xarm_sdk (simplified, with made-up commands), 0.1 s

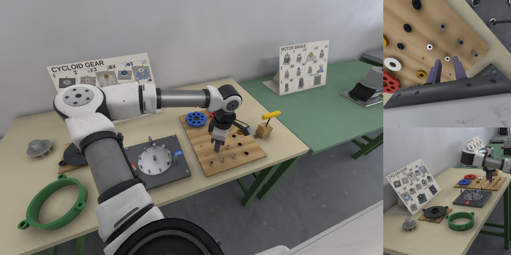R 567 -256 46, 0 1 -100, -77 64 0, 29. Base. Camera 246 -28 535, 66 -24 -72, -34 -94 0
arm.set_servo_cartesian([566.5, -255.7, 45.8, 179.8, 0.4, -129.8])
arm.set_gripper_position(222)
base.move(0.0, 0.0, 0.0)

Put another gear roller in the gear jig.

arm.set_servo_cartesian([566.7, -255.4, 45.7, 179.8, 0.3, -129.8])
arm.set_gripper_position(188)
